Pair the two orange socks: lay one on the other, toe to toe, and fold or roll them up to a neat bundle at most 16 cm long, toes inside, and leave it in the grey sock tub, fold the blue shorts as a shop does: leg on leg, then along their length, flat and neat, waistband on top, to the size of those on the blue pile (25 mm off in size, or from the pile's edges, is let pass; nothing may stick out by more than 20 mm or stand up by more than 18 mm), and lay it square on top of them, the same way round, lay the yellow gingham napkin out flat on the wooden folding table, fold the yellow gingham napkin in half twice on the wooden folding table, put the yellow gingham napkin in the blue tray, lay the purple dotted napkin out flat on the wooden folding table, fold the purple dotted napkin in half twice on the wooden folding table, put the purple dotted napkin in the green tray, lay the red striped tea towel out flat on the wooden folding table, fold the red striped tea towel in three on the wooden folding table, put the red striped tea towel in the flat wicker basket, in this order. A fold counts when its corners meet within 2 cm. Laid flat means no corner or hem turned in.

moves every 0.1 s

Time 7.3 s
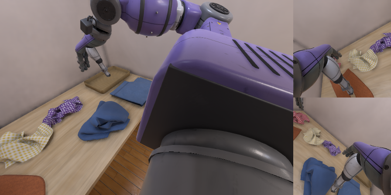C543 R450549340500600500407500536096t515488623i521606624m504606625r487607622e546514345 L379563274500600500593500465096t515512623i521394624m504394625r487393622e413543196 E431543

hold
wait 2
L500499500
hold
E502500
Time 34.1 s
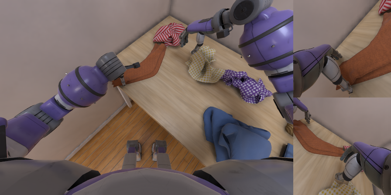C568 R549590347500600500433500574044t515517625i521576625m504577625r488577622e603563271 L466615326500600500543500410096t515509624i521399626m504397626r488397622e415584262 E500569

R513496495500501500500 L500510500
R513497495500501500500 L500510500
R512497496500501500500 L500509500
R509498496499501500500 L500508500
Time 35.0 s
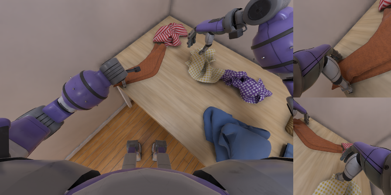C568 R555588345500600500435500576044t515517625i521576625m504577625r488577622e608561266 L466620326500600501543501410096t515509624i521399626m504397625r488397622e416585260 E500569

Lt500492501i500502500m500505500r500504500
Lm500506501
Lt500495500i500504500m500507501r500504500
Lt500495500i500504500r500504500
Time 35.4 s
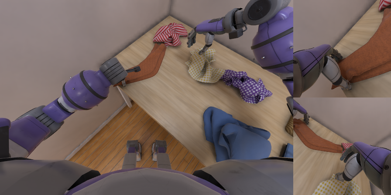C568 R555588345500600500435500576044t515517625i521576625m504577625r488577622e608561266 L466620327500600501543501410086t515501624i521403626m503399625r488402622e416585260 E500569

Lt500495500
Lt500494500i500503499r500504500
Lt500494500i500503499r500504500
Lt500494501i500504500r500504500
Lt500493500i500506500m501506500r500504500
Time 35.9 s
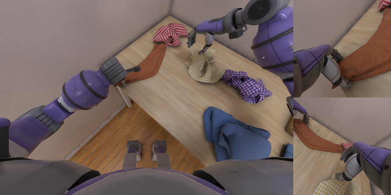C568 R555588345500600500435500576044t515517625i521576625m504577625r488577622e608561266 L466620326500600501543501410079t515498624i521409625m504400625r488408622e416585260 E500569

Lt500494500i500506500r500504500
L500502499i500505500m500506501r500504500
L500501499t500494500i500506500m500506501r500504500
Lt500494500i500506500r500504500
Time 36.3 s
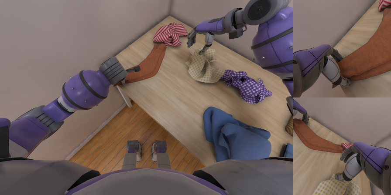C568 R555588345500600500435500576044t515517625i521576625m504577625r488577622e608561266 L466620326500600500543500410067t515492624i521416625m504404625r488413622e416585260 E500569

L500501499t500495500i500506500r500504500
Lt500495500i500505500m500505500r500504500
Li500505500m500505500r500505500
Lt500496500i500505500m500505500r500505500
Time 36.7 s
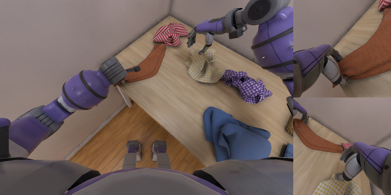C568 R555588345500600500435500576044t515517625i521576625m504577625r488577622e608561266 L466620326500600500543500410057t515487624i521422625m504409625r488418622e416585260 E500569

Li500505500m500505500r500505500
Lt500496500i500505500m500505500r500505500
Lt500496500i500504500m500505500r500505500
Li500504500m500505500r500505500
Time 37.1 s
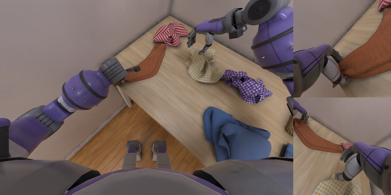C568 R555588345500600500435500576044t515517625i521576625m504577625r488577622e608561266 L466620326500600500543500410049t515485624i521428625m504414625r488425622e416585260 E500569

Lt500496500i500504500m500505500r500506500
Lt500496500i500504500m500505500r500506500
Lt500496500i500504500m500505500r500506500
Lt500495500i500505500m500505500r500506500
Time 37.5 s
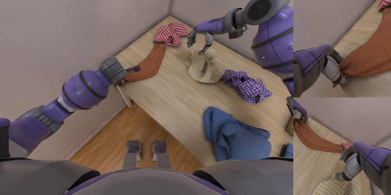C568 R555588345500600500435500576044t515517625i521576625m504577625r488577622e608561266 L466620326500600500543500410041t515482624i521432625m504420625r488432622e416585260 E500569

Lt500495500m500505500r500506500
Lt500495500i500505500m500504500r500506499
Lt500495500i500506500m500504500r500506499
Lt500495500i500506500m500504500r500506500
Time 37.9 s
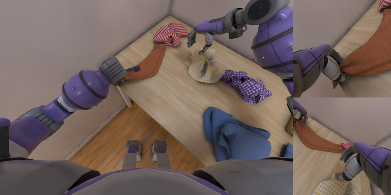C568 R555588345500600500435500576044t515517625i521576625m504577625r488577622e608561266 L466620326500600500543500410031t515476624i521436626m504425625r488440621e416585260 E500569

Lt500495500i500507499m500504500
Lt500495500i500508499m500504500r500505500
Lt500495500m500504501r500505500
Lt500495500i500505500m500504500r500505500
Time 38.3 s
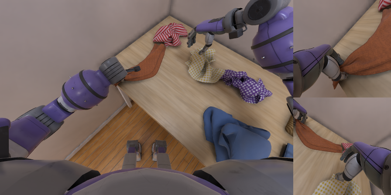C568 R555588345500600500435500576044t515517625i521576625m504577625r488577622e608561266 L466620326500600500543500410020t515472625i521444625m504430626r488446622e416585260 E500569

Lt500494500i500505500m500505500r500505500
Lt500493500i500505500m500505500r500506500
Lt500492499i500506499m500505500
Lt500490499i500507499m500505500
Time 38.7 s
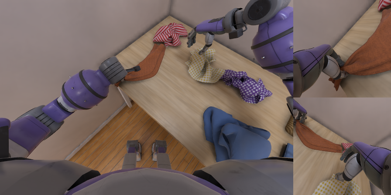C568 R555588345500600500435500576044t515517625i521576625m504577625r488577622e608561266 L466620326501600500543500409013t515470626i521448626m504437625r488452622e416585260 E500569

Lt500490499m500505500
Lt500493499m500505500
Lt500495498i500503499m500505500
Lm500505500
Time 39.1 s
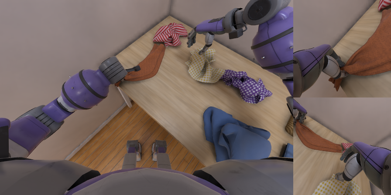C568 R555588345500600500435500576044t515517625i521576625m504577625r488577622e608561266 L466619326501600500543500410009t515470626i522450626m504443626r488452622e416585260 E500569

Lm500505499
Lm500505500
Lm500505500
Lm500505500
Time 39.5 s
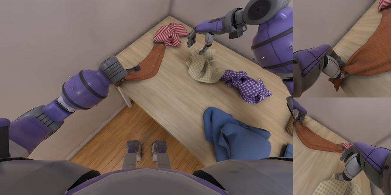C568 R555588345500600500435500576044t515517625i521576625m504577625r488577622e608561266 L466620326501600500543500410007t515470625i522450626m504448626r488452622e416585260 E500569

Li499503499
Lt501485496i499507497m500503498
Lt502475492i498513494m500505496
Lt504466487i498518492m500508495
Lt504467486i498519491
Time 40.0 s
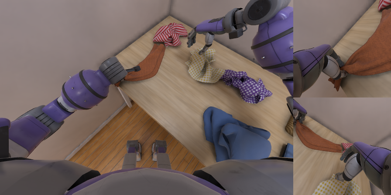C568 R555588345500600500435500576044t515517625i521576625m504577625r488577622e608561266 L466620326501600500543500410004t514468625i520450626m503449625r488452622e416585260 E500569

hold
hold
Lt504468487
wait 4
L501498501
L502494501
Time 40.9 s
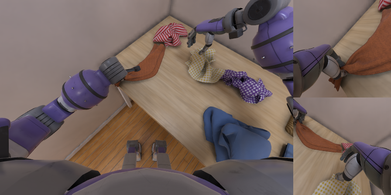C568 R555588345500600500435500576044t515517625i521576625m504577625r488577622e608561266 L466619326500600500543500410003t515467625i522450626m503449625r488452622e416585260 E500569

L504488502
L505484502t504468487
L507483503
L509483504
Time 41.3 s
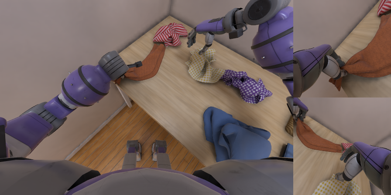C568 R555588345500600500435500576044t515517625i521576625m504577625r488577622e608561266 L468613327500600500543500410003t515467625i522449626m503449625r488453622e418584263 E500569

L511484506
L513484507
L514487507e513496516
L516488508
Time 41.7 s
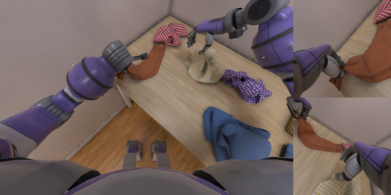C568 R555588345500600500435500576044t515517625i521576625m504577625r488577622e608561266 L474607330500600500543500410003t515467625i522449626m503449625r488453622e423584269 E500569

L517489509
L518491509
L519493509
L519494509
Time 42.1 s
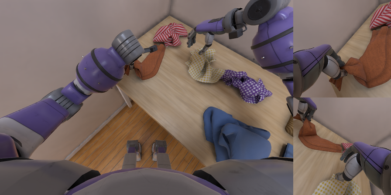C568 R555588345500600500435500576044t515517625i521576625m504577625r488577622e608561266 L481603334500600500543500410003t515467625i522449626m503449625r488453622e431583276 E500569

L516496508
L511497506
L506499503
hold
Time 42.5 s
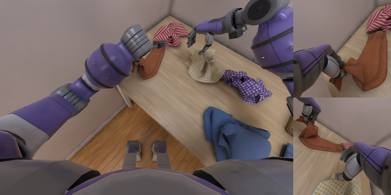C568 R555588345500600500435500576044t515517625i521576625m504577625r488577622e608561266 L486602336500600500543500410003t515467625i522449626m503449625r488453622e436582279 E500569

hold
hold
hold
L503501502
L507503505500499500500
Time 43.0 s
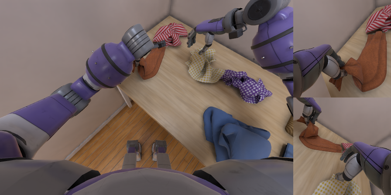C568 R555588345500600500435500576044t515517625i521576625m504577625r488577622e608561266 L488602337500600500543500410003t515467625i522449626m503449625r488453622e437582279 E500569

L512505508
L515506510500498500500
L516507511500498500500
L515508510500498500500
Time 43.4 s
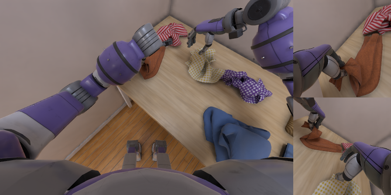C568 R555588345500600500435500576044t515517625i521576625m504577625r488577622e608561266 L494605341500600499545499411003t515467625i522449626m503449625r488453622e443581281 E500569

L513508510500498500500
L512509509
L511510509501499500500e509497504
L509511508501498500500
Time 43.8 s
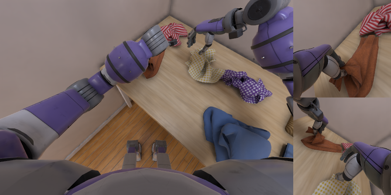C568 R555588345500600500435500576044t515517625i521576625m504577625r488577622e608561266 L498609345500600500547500412003t515467625i522449626m503449625r488453622e449580283 E500569

L509511507
L508511506500499500500
L507511506
L505511505
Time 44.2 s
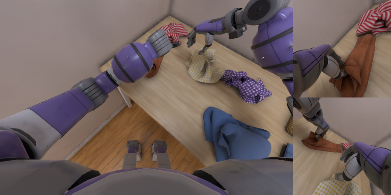C568 R555588345500600500435500576044t515517625i521576625m504577625r488577622e608561266 L502614348500600500549500413003t515467625i522449626m503449625r488453622e453580283 E500569

L503509503
L502506501
L502503501
hold
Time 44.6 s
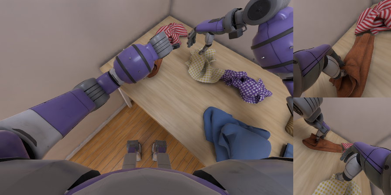C568 R555588345500600500435500576044t515517625i521576625m504577625r488577622e608561266 L503616349500600500548500413003t515467625i522449626m503449625r488453622e454580283 E500569

hold
hold
R503501498 L500497501
R506501497 L501492503
R509502496500501500500 L504486505
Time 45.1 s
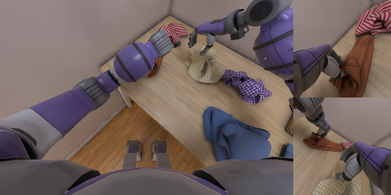C568 R557588344500600500435500576044t515517625i521576625m504577625r488577622e609560265 L503614350500600500548500413003t515467625i522449626m503449625r488453622e454580284 E500569

R511502494500502500500 L505482506
R513502493500502500500 L506482508
R513502494500502500500 L507484510
R512503495500502500500 L508489511
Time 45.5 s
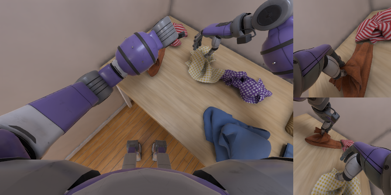C568 R563589341500600500437500578044t515517625i521576625m504577625r488577622e612559261 L506607353500600500549500413003t515467625i522449626m503449625r488453622e458576287 E500569

R511503494500502500500 L509492514e510487510
R512502494 L511495516e510484513
R512502495500502500500 L512497517e510481514
R511502496 L512500516e510481513
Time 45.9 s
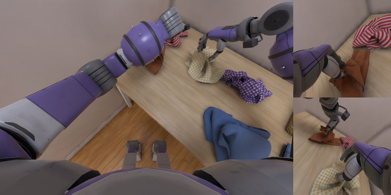C568 R567590339500600500439500579044t515517625i521576625m504577625r488577622e615557256 L510605360499600500549500413003t515467625i522449626m503449625r488453622e462569292 E500569

R509501495500501500500 L510502515500499499500e509482511
R508501495500502500500 L510505514e510484509
R506501496 L509507512501499500500e511485507
R505500497499502500500 L509509511501498500500e512485506
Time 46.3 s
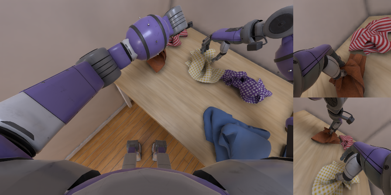C568 R571591337500600500441500581044t515517625i521576625m504577625r488577622e617555253 L515607366500600500550500413003t515467625i522449626m503449625r488453622e467562296 E500569

R505500497 L508510511e514486505
R505500497500501500500 L506510510500499499500e514489502
R504500497 L505510509e514491501
R503500497500501500500 L504511506e511494500
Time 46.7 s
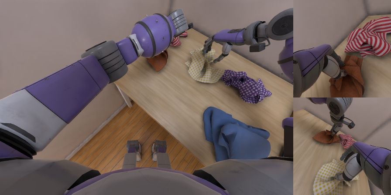C568 R572591336500600500442500582044t515517625i521576625m504577625r488577622e618554251 L517612370500600500551500414003t514467625i522449626m503449625r488453622e473557298 E500569

R503501498 L502512503e508497500
R502500499 L502509502e506497500
R501500499 L501506502e505498501
L501503501500499500500e503499501
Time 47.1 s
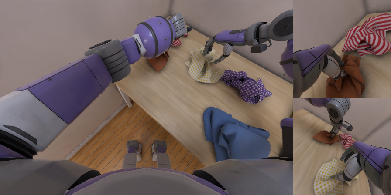C568 R573591335500600500443500582044t515517625i521576625m504577625r488577622e619553250 L518616371500600500552500414003t514467625i522449626m503449625r488453622e476556297 E500569

hold
hold
hold
L498500501500499500500
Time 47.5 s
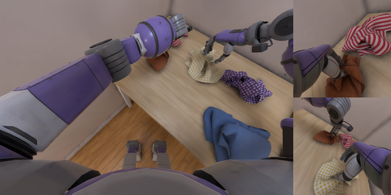C568 R573591335500600500443500582044t515517625i521576625m504577625r488577622e619553250 L518615371500600500552500415003t514467625i522449626m503449625r488453622e476555297 E500569

L496499501500497500500
L494498502500495500500e500494503
L492497502500494500500e501492503
L492498503500493500500e503493502
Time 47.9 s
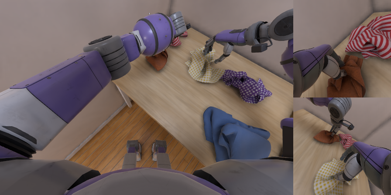C568 R573591335500600500443500582044t515517625i521576625m504577625r488577622e619553250 L515615372500600500559500419003t514467625i522449626m503449625r488453622e476554298 E500569

L493501502500493500500e505495501
L493505502500493501500e509496499
L494505503500493500500e512494498
L495506501500494500500e511495498
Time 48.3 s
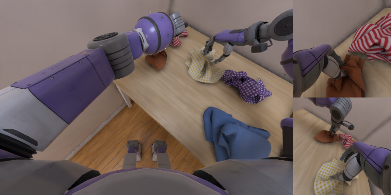C568 R573591335500600500443500582044t515517625i521576625m504577625r488577622e619553250 L512616373500600500567500425003t514467625i522450626m503449626r488453622e480551298 E500569

L496504501500496500500e508497498
Le505498499
hold
hold
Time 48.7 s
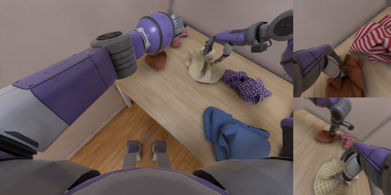C568 R573591335500600500443500582044t515517625i521576625m504577625r488577622e619553250 L512617373500600500568500427003t514467625i522450626m502449626r488453622e482550298 E500569

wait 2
Lt504472489i498515493m502506496r499497500
Lt502492497i499496500m501490500r498485502
Lt502516500i501473502m501478501r498470501
Lt502525500i503470500m501475500r500469500
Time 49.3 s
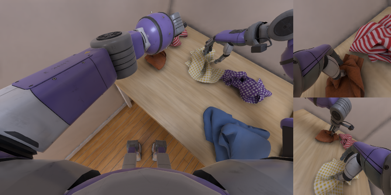C568 R573591335500600500443500582044t515517625i521576625m504577625r488577622e619553250 L512617373500600500568500427014t514467624i520440627m503437626r486436624e482550298 E500569

Lt501528500i501475498r502483498
Lt500516499m500487499r502490498
Lt500504499i500496499
Lt500499500m500496500
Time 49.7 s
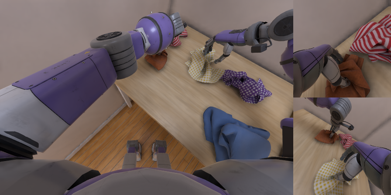C568 R573591335500600500443500582044t515517625i521576625m504577625r488577622e619553250 L512617373500600500568500427062t515493624i521416625m504416625r488416622e482550297 E500569

Lt500498501
hold
hold
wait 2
L500495500t500503500i500497501m500497500r500497500
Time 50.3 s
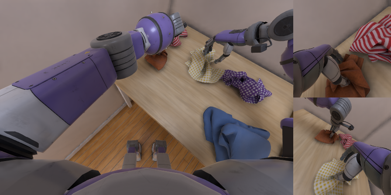C568 R573591335500600500443500582044t515517625i521576625m504577625r488577622e619553250 L512617373500600500568500427061t515491625i521415625m504415626r488415622e482550298 E500569

L500490499t500509500i500491501m500491500r500491500
L499484499500501500500t500514500i500487500m500486500r500487500
L499480497500502500500t500516499i500488500m500484500r500485500e477494511
L496478492500504500500r500489500e469494513
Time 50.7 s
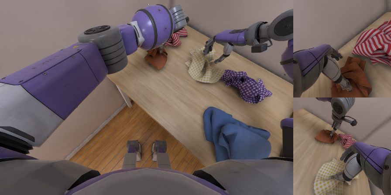C568 R573591335500600500443500582044t515517625i521576625m504577625r488577622e619553250 L511609372500600501567500425095t515508624i521399626m504398626r488398622e475549300 E500569

L492479487499506500500i500495499e462497511
L487480479499508500500e454500508
L482483471499510500500e448502505
L478484465500512500500e445502501
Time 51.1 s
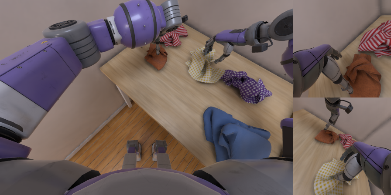C568 R573591335500600500443500582044t515517625i521576625m504577625r488577622e619553250 L505601362500600501556501417096t515511623i521396625m504396626r488395622e456549304 E500569

L476485463499513500500e447500497
L476485463499514500500e450498495
L477485464499513500500
L480487470499511500500
